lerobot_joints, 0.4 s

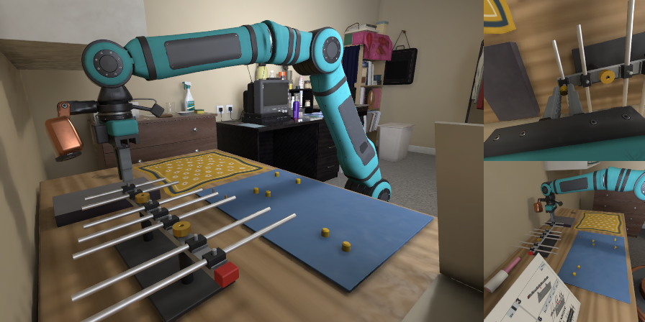R joints 22 27 72 0 81 -12, 855 -329 130, 0 0 -100, 19 98 0, 14. Base. Camera 1112 200 303, -75 -60 -27, -62 79 -3
{"j1.pos": 22.5, "j2.pos": 26.7, "j3.pos": 72.3, "j4.pos": 0.1, "j5.pos": 80.9, "j6.pos": -11.6, "grip.pos": 13, "forward.pos": 0.0, "left.pos": 0.0, "turn_left.pos": 0.0}

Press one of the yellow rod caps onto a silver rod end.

{"j1.pos": 22.4, "j2.pos": 26.8, "j3.pos": 72.7, "j4.pos": 0.1, "j5.pos": 80.5, "j6.pos": -11.5, "grip.pos": 0, "forward.pos": 0.0, "left.pos": 0.0, "turn_left.pos": 0.0}
